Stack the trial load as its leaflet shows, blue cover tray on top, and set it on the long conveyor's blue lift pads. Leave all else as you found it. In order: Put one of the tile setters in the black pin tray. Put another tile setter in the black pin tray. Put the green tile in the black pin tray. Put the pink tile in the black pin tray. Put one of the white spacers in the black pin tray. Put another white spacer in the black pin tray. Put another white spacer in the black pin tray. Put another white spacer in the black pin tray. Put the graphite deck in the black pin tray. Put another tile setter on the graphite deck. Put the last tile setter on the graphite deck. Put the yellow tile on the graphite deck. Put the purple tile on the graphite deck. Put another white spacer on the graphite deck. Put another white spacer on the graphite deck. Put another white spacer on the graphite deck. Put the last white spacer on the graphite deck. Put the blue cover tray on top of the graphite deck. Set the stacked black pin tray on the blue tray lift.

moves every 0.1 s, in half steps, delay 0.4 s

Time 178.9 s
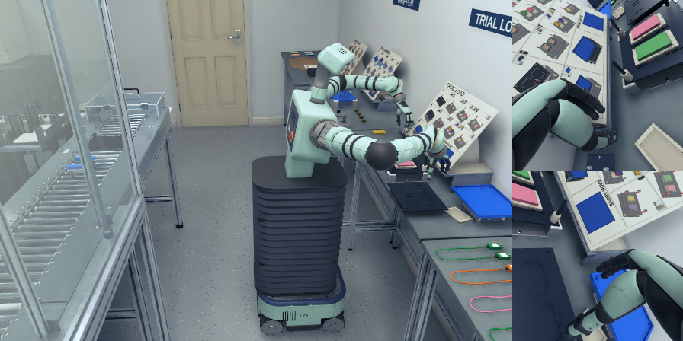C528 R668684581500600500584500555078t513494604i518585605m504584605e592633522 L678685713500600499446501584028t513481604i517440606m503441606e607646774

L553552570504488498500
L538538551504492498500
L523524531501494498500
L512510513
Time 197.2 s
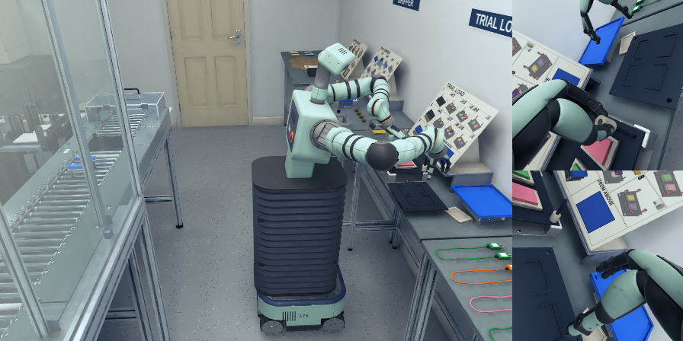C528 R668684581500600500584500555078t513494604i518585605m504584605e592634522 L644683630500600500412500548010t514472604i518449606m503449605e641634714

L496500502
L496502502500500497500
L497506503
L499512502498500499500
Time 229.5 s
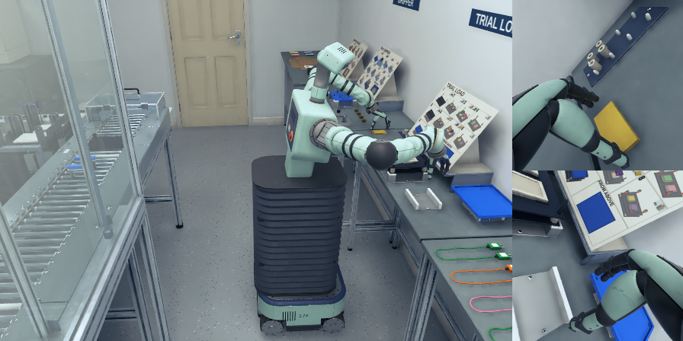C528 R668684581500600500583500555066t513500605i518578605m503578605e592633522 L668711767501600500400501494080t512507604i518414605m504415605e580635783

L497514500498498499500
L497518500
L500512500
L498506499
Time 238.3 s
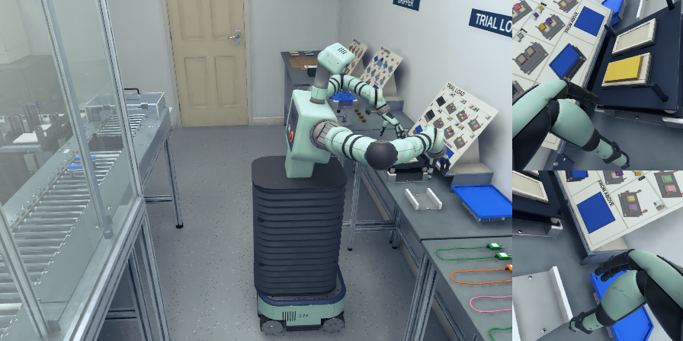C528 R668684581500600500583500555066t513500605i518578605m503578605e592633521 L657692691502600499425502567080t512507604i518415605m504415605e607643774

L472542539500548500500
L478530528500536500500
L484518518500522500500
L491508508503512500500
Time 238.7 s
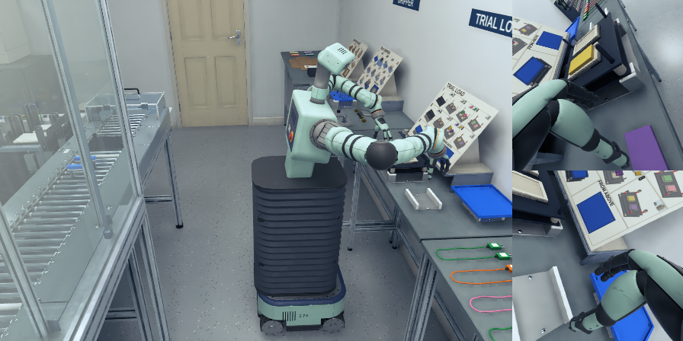C528 R668684581500600500583500555066t513500605i518578605m503578605e592633522 L649703701501600498459502591080t512507604i518415605m504415605e596645780

hold
L497498500500500500500
hold
hold
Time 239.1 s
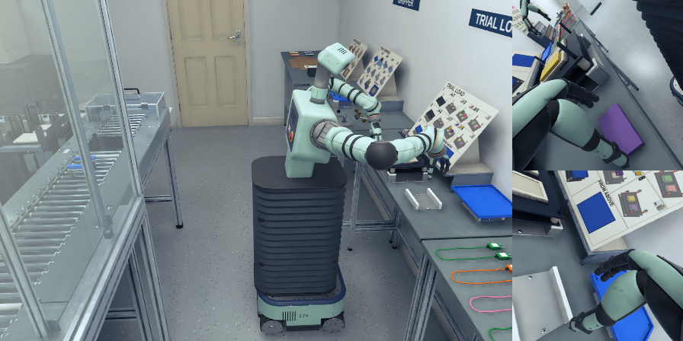C528 R668684581500600500583500555066t513500605i518578605m503578605e592633522 L645710708500600497485503599080t512507604i518415605m504415605e593648781

hold
hold
hold
L498498499
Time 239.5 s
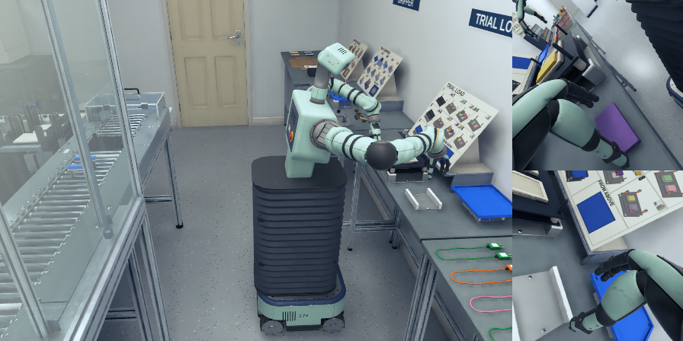C528 R668684581500600500583500555066t513500605i518578605m503578605e592633522 L644711708500600498487502599080t512507604i518415605m504415605e593649781

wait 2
L498504499502500501500
L498510499
L499516502
L499520502
L499514502
L497506500
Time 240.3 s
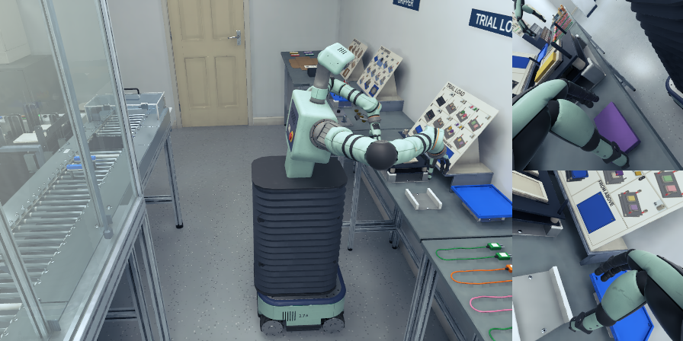C528 R668684581500600500583500555066t513500605i518578605m503578605e592633522 L644712708500600499487501599080t512507604i518415605m504415605e593649781

hold
L498498499
hold
hold
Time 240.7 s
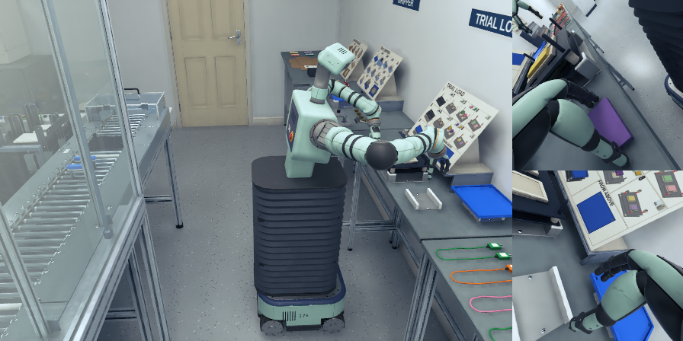C528 R668684581500600500583500555066t513500605i518578605m503578605e592633522 L645716708500600499487501599080t512507604i518415605m504415605e594651781

Lt500497500m500502500
Lt500495500i500503500m500505500
hold
Lt500496500i500503500m500505500
Lt500496500i500503500m500505500
Lt500495500i500504500m500505500
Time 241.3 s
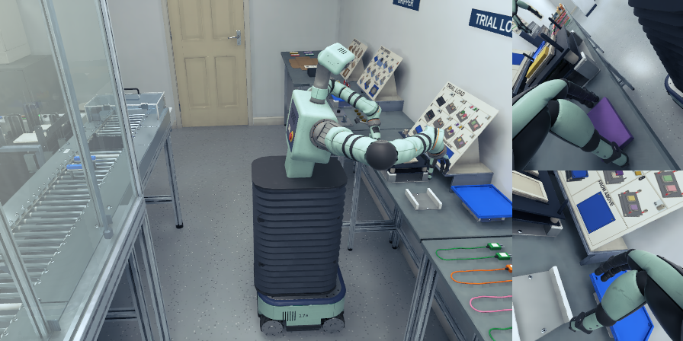C528 R668684581500600500583500555066t513500605i518578605m503578605e592633522 L645716708500600499487501599078t513505605i518415606m504416605e594652780

Lt500501500m500499500
Lt500501500i500503500m500499500
Lt500493501i500501500m500502500
Lt500484501i500504501m500505500
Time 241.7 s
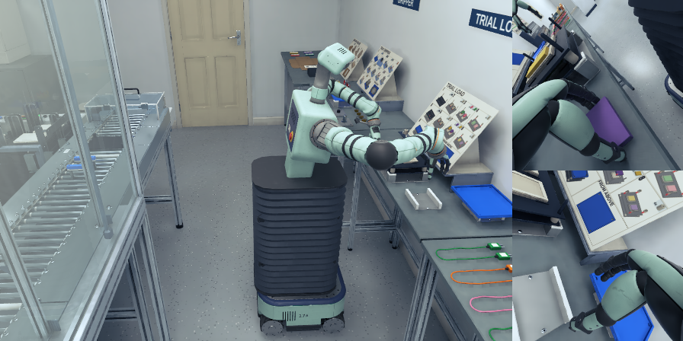C528 R668684581500600500583500555066t513500605i518578605m503578605e592633522 L644716708500600499487501599068t513501604i518419606m504421605e594652780

L497496500t501479500i500508501m500507500
L497488500t501482500i500510501
L498476499
L504460493501494498500
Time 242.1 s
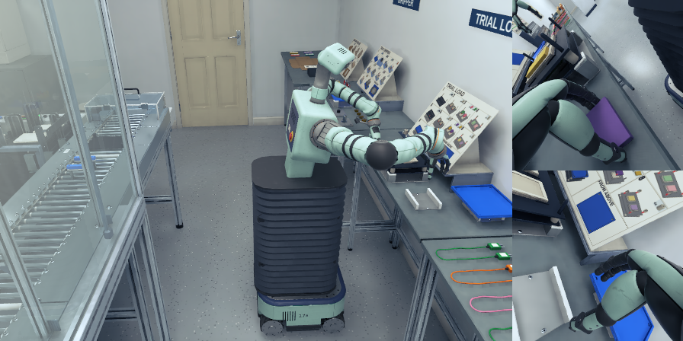C528 R668684581500600500583500555066t513500605i518578605m503578605e592633522 L644716708500600499487501599067t513501605i518421606m504421605e594652780

L507446482501486498500t500484500
L516442463500474500500
L525442447499462502500
L531442434500452500500
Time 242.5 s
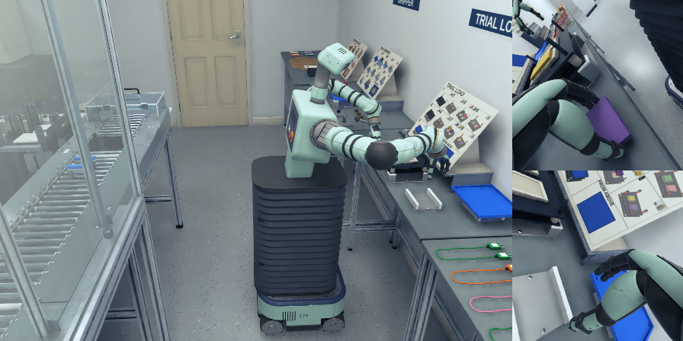C528 R668684581500600500583500555066t513500605i518578605m503578605e592633522 L645713708500600499486501599065t513498605i518421606m504420605e594650781

L533444425500446500500
L534446424498444499500
L533446425498446499500
L530454423498446499500
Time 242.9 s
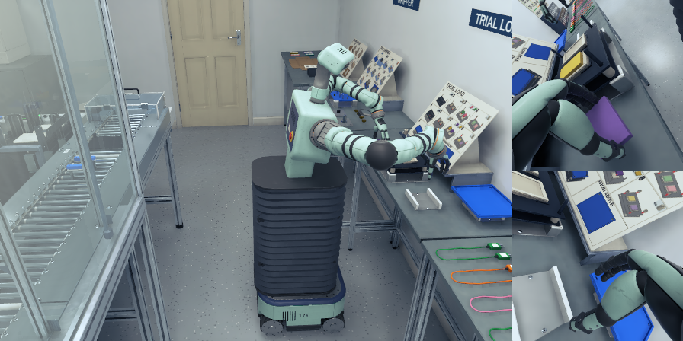C528 R668684581500600500583500555066t513500605i518578605m503578605e592633522 L649701699500600500463500593065t513498605i518421606m504420605e598646779

L524464418500444497500
L516482411500444497500
L509498407500444500500
L503508405500444500500
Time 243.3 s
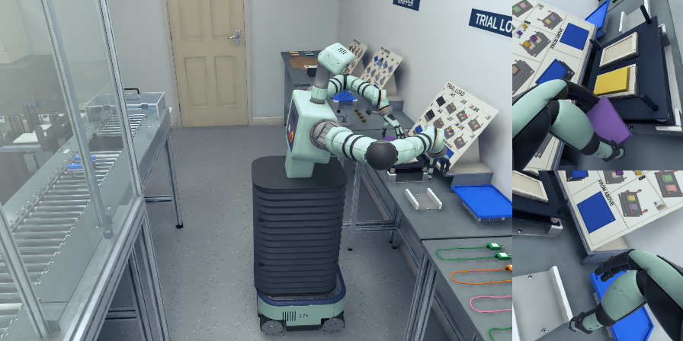C528 R668684581500600500583500555066t513500605i518578605m503578605e592633522 L657690682500600499429500570065t513498605i518421606m504420605e612643770

L499514406501446498500
L498518416501452498500
L498520432500460497500
L498516456500474497500
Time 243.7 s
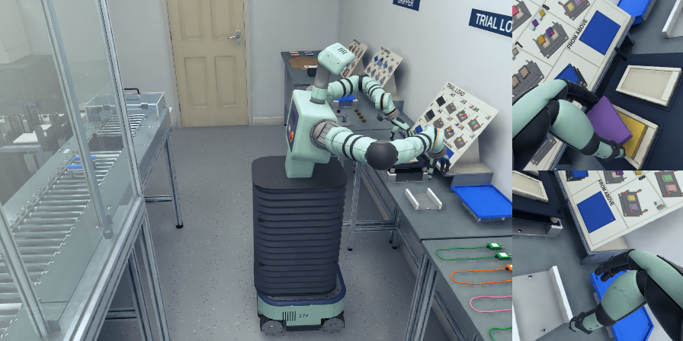C528 R668684581500600500583500555066t513500605i518578605m503578605e592633522 L661687662500600499406500534065t513498605i518421606m504420605e631640749

L497512479500486500500
L497506495
hold
hold
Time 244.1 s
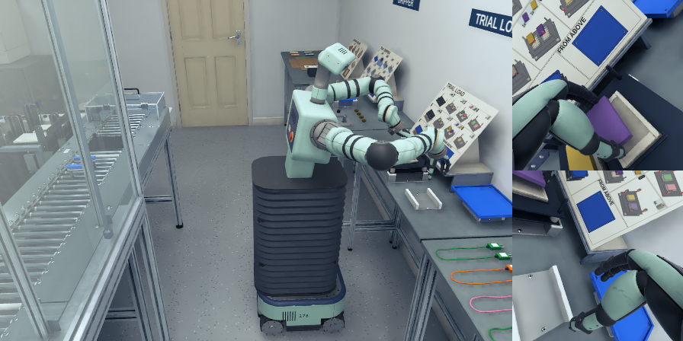C528 R668684581500600500583500555066t513500605i518578605m503578605e592633522 L662692645501600500400501501065t513498605i518421606m504420605e641635721

hold
L497498500
L496500502500502497500
L496502502
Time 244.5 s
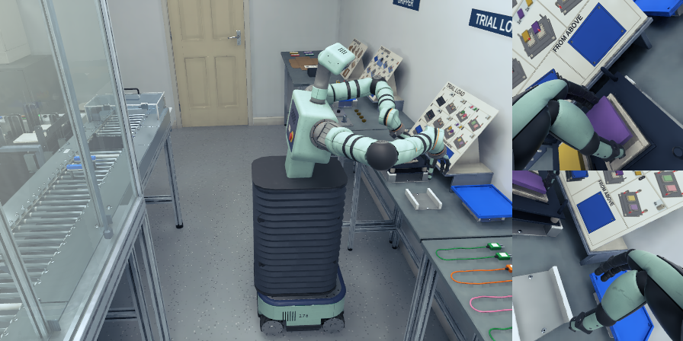C528 R668684581500600500583500555066t513500605i518578605m503578605e592633522 L662693643501600500400501497065t513498605i518421606m504420605e641635716

L496504502
hold
L497500500
L499500502
L497498503
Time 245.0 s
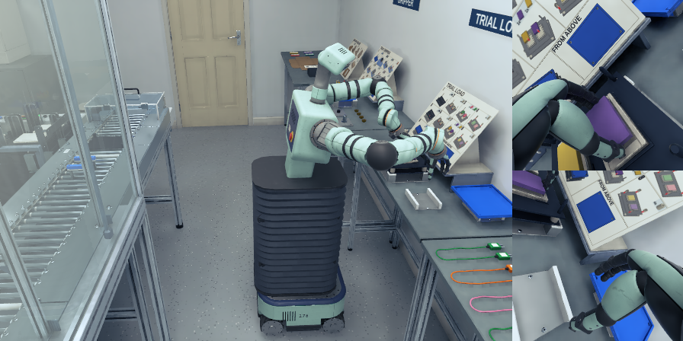C528 R668684581500600500583500555066t513500605i518578605m503578605e592633522 L661694643502600500400502498065t513498605i518421606m504420605e641635716

hold
hold
hold
hold
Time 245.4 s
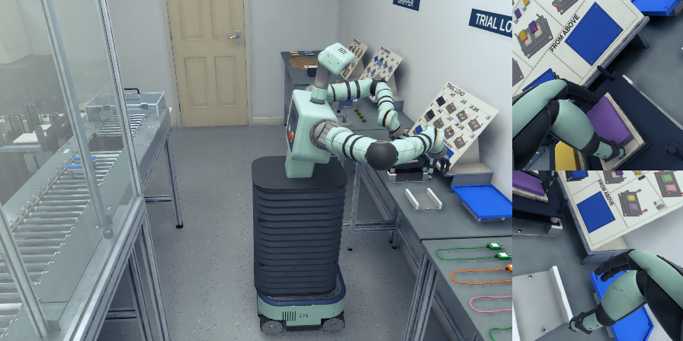C528 R668684581500600500583500555066t513500605i518578605m503578605e592633522 L661695643502600500400502498065t513498605i518421606m504420606e641636716

L499496502501500498500
hold
L497496503503500500500
hold
L496498502501500498500
hold
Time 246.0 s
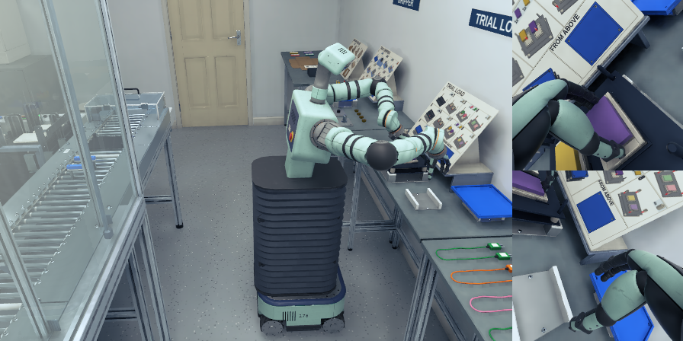C528 R668684581500600500583500555066t513500605i518578605m503578605e592633522 L661695643502600501400502498065t513498605i518421606m504420605e641636716

L499498502
hold
hold
Lt500488500i499508501m500506500
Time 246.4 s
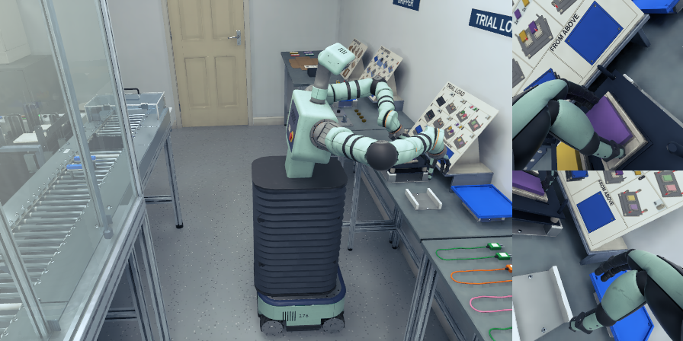C528 R668684581500600500583500555066t513500605i518578605m503578605e592633522 L661695643502600502400502498065t513498605i518421606m504420605e641635715

Lt500496500i500503500m500502500
Lt500501500i500499500m500499500
Lt500501500i500498500m500498500
Lt500501500i500498500m500498500
Lt500502500i500498500m500497500
Lt500503500i500497500m500497500
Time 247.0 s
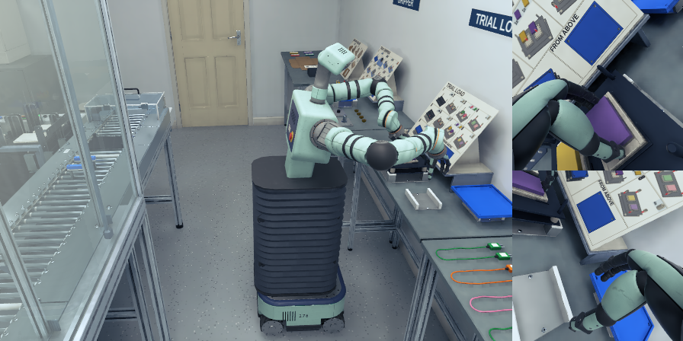C528 R668684581500600500583500555066t513500605i518578605m503578605e592633522 L661695643502600502400502498066t513499605i518421606m504420606e641635715

Li500498500
Li500501500
hold
Li500501500
hold
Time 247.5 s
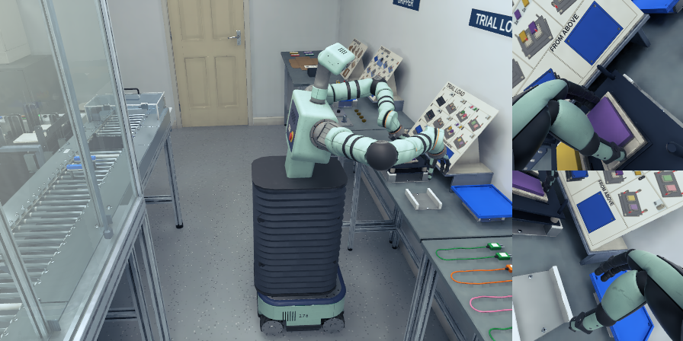C528 R668684581500600500583500555066t513500605i518578605m503578605e592633522 L661695643503600502400503498073t513502605i518416606m504416606e641635715

L497494503
L497480503
L496466502t500502500
L496460502i500499500
L499460502t500502500i500498500
L499474502
L499490502
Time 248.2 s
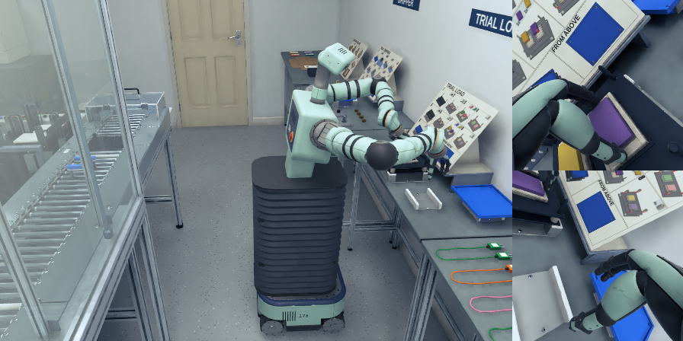C528 R668684581500600500583500555066t513500605i518578605m503578605e592633522 L661693643503600502400503498074t513503605i518418606m504416606e641634715

hold
hold
L500496518t500497500i500502500m500502500
L501494541500496500500t500492500i500507500m500508500
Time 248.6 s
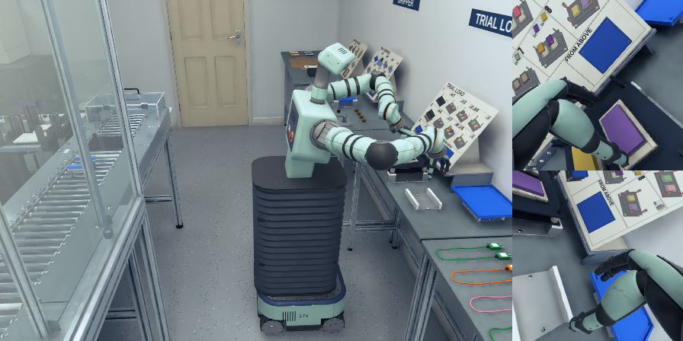C528 R668684581500600500583500555066t513500605i518578605m503578605e592633522 L661686643503600502400503498077t512506605i518416606m504416606e640629716

L508490570500492500500t500489500i500511500m500511500
L514488597500488500500t500490500i500510500m500511500
L516488612499486502500t500490500i500509500m500512500
L517486621499484502500t500489500i500510500m500512500
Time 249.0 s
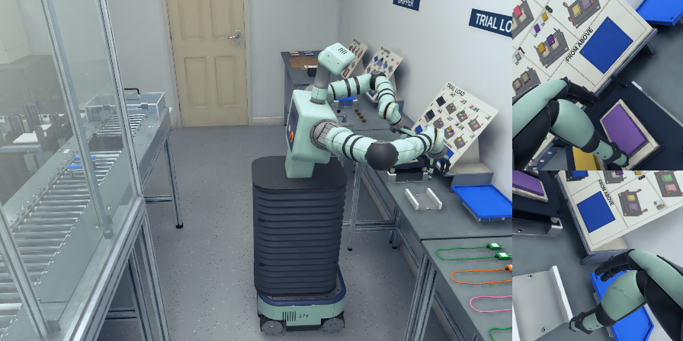C528 R668684581500600500583500555066t513500605i518578605m503578605e592633522 L662686644503600502400503498077t513505605i518416606m504416606e640629717

L517486621502484501500t500490500i500509500m500512500
L518488619502486501500t500491500i500510500m500506500
L524494616500486500500t500497500m500504500
L535502612500484500500t500496500
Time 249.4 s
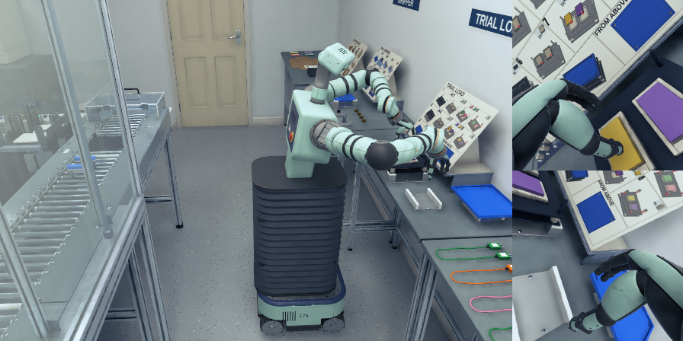C528 R668684581500600500583500555066t513500605i518578605m503578605e592633522 L665684664502600501401503490053t513493605i518428606m504429606e636628735

L548516603502484501500t500497499i500504499m500503499
L559528597500484500500t500498500i500500499m500501500
L566536592500484500500
L569538589500486500500m500499500
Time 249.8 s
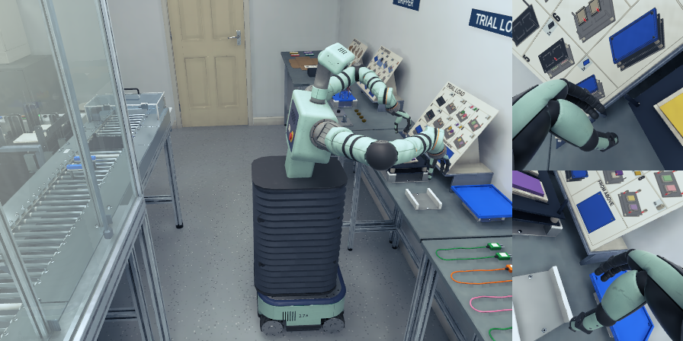C528 R668684581500600500583500555066t513500605i518578605m503578605e592633521 L669683690502600501402502479032t513483605i518439606m504439606e624628756

L570538587500486500500
L570538587500484497500
L570540587500484497500
L570540587500486497500
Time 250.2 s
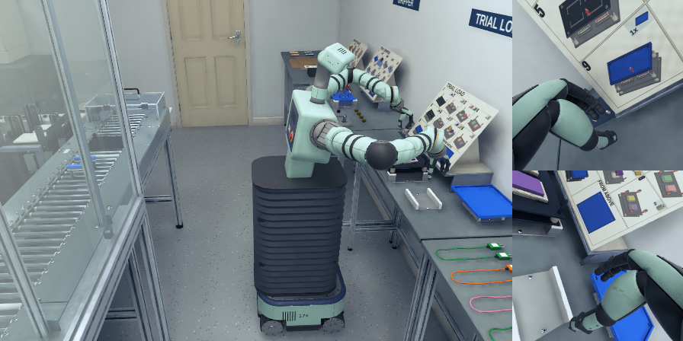C528 R668684581500600500583500555066t513500605i518578605m503578605e592633521 L682689711500600501406500467028t513481605i518441605m504441605e617634765

L567538585500486497500
L561534577500486497500
L545524555501490498500
L528514532501494498500
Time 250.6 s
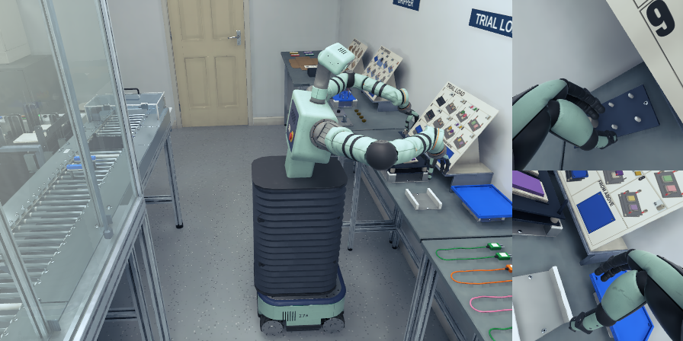C528 R668684581500600500583500555066t513500605i518578605m503578605e592633521 L698698731499600500410500457028t513481605i518440605m504440605e617641765

L512504513
L503498503
hold
hold
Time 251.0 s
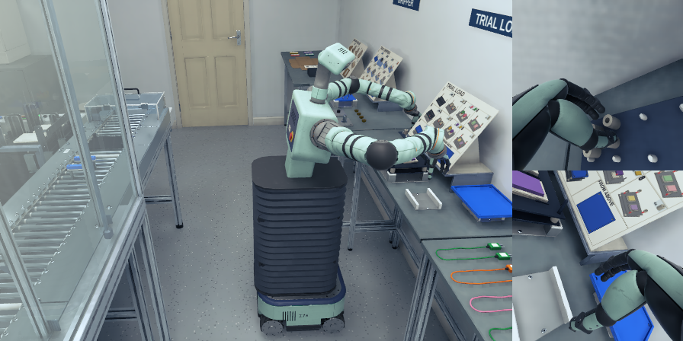C528 R668684581500600500583500555066t513500605i518578605m503578605e592633521 L711706748499600500414499448028t513481605i518440605m504440605e622647762

hold
hold
hold
L497496497
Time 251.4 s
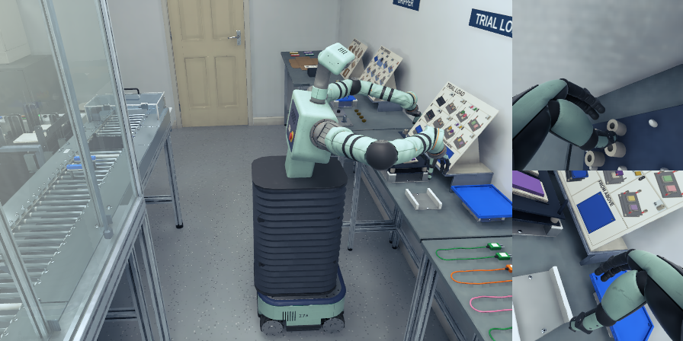C528 R668684581500600500583500555066t513500605i518578605m503578605e592633521 L713707750500600500415500447028t513481605i518440605m504440605e623648761

hold
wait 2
L497504500
L497512500
L497520500
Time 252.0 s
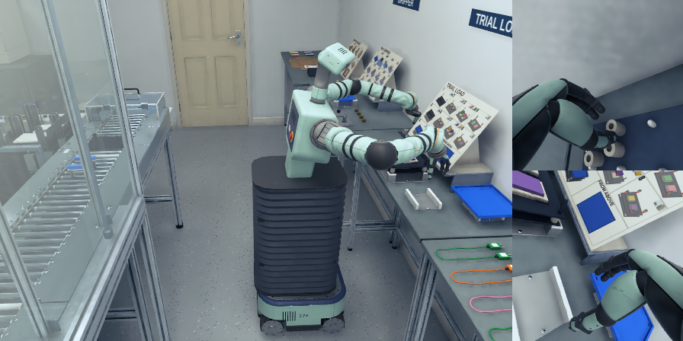C528 R668684581500600500583500555066t513500605i518578605m503578605e592633521 L713707749500600500415500447028t513481605i518440605m504440605e623648761

L497522500
L497516500
L497508500
hold
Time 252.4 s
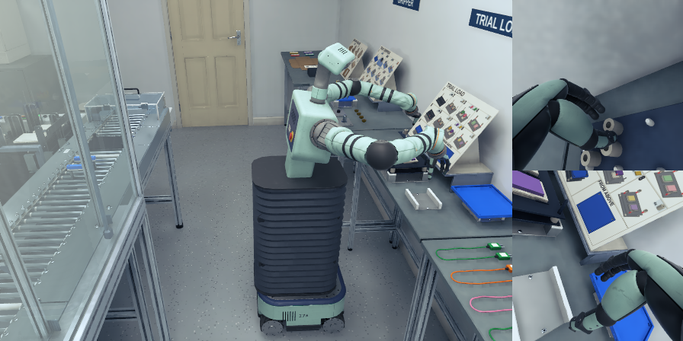C528 R668684581500600500583500555066t513500605i518578605m503578605e592633521 L713709749500600500415500447028t513481605i518440605m504440605e623649760

hold
hold
hold
hold
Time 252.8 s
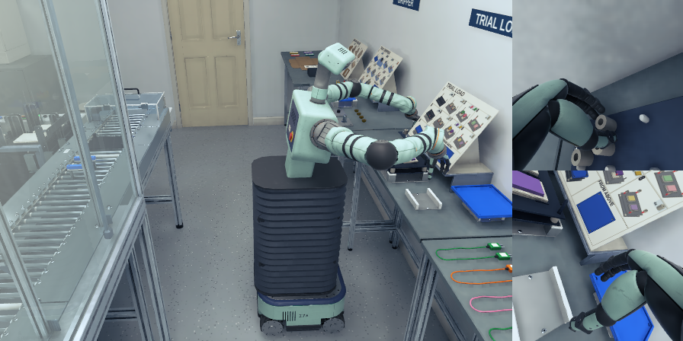C528 R668684581500600500583500555066t513500605i518578605m503578605e592633521 L713713749500600500415500447028t513481605i518440605m504440605e623651760

hold
L499496502
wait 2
L497498500t500496499i500501500m500503500
Lt500493499i500504500m500505500
hold
Lt500496500i500504500m500505500
L497496500t500497500i500504500m500505500
Li500504500m500505500
Lt500497500i500504500m500505500
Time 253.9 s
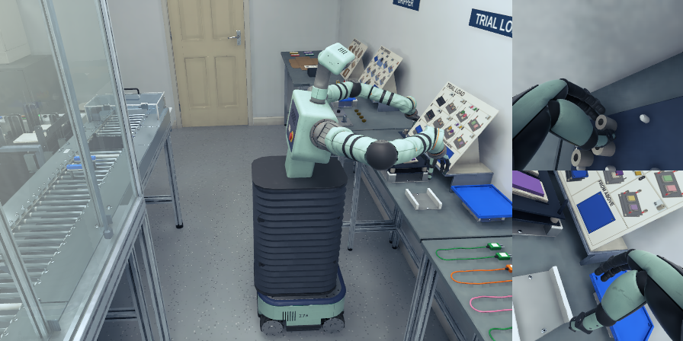C528 R668684581500600500583500555066t513500605i518578605m503578605e592633521 L713713749500600500415500447022t513477604i518442605m504443605e623651760

Lt500501500i500504500m500501500
Lt500498499i500501499m500501499
Lt501492498i500503499m500502499
Lt501487496i500505498m500504498
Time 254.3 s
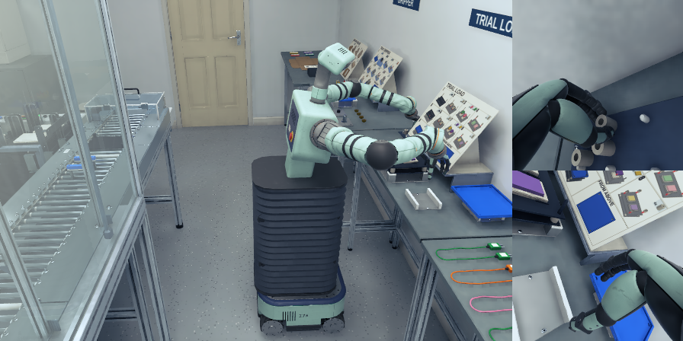C528 R668684581500600500583500555066t513500605i518578605m503578605e592633521 L713712749500600500415500447015t513474604i518446605m504448605e623651760

Lt501491498i500504499m500503499
Li500505499
Lt500493498
Lm500504499
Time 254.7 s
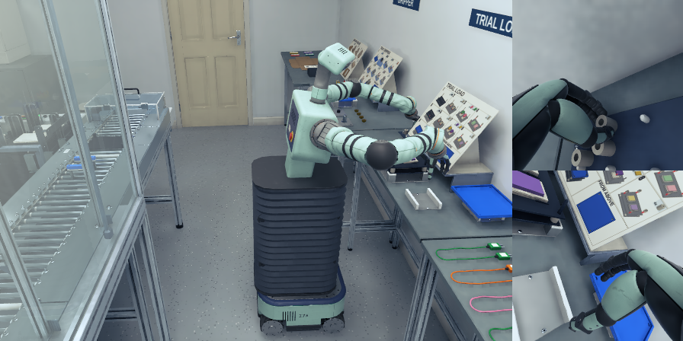C528 R668684581500600500583500555066t513500605i518578605m503578605e592633521 L713712749500600500415500447013t513474604i518447605m504449605e623651760

hold
L497496500
L497486500
L496474499
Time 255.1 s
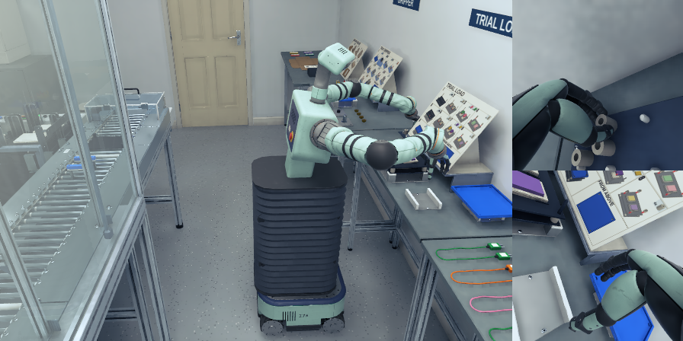C528 R668684581500600500583500555066t513500605i518578605m503578605e592633521 L713712749500600500415500447012t513473604i518447605m503449605e623651760

L487458491500508500500
L476446479500516500500
L458446460500530500500t500492498i499506498
L442448442499544502500t500490497i499507498m501504498
